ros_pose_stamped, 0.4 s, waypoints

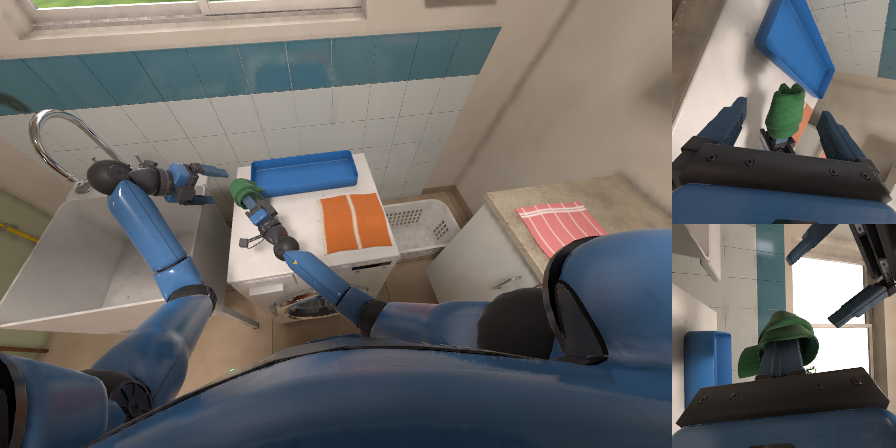R 605 195 1023, 83 51 20, -31 13 94, 4. L 606 263 1075, 42 -58 -69, 26 -66 71, 94. Base. Camera 99 -12 1574, 53 -9 -84, -17 -99 0
right_pose: {position: {x: 0.6046, y: 0.1954, z: 1.0228}, orientation: {x: 0.228, y: 0.588, z: 0.617, w: 0.470}}
right_gripper: {position: 0.0036}
left_pose: {position: {x: 0.6063, y: 0.2630, z: 1.0749}, orientation: {x: 0.897, y: 0.205, z: 0.153, w: 0.360}}
left_gripper: {position: 0.0938}
base: {forward: 0.0000, left: 0.0000, turn_left: 0.000}

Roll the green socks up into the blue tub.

right_pose: {position: {x: 0.6050, y: 0.1953, z: 1.0215}, orientation: {x: 0.177, y: 0.607, z: 0.584, w: 0.508}}
right_gripper: {position: 0.0004}
left_pose: {position: {x: 0.6062, y: 0.2631, z: 1.0749}, orientation: {x: 0.897, y: 0.205, z: 0.153, w: 0.360}}
base: {forward: 0.0001, left: -0.0001, turn_left: 0.000}
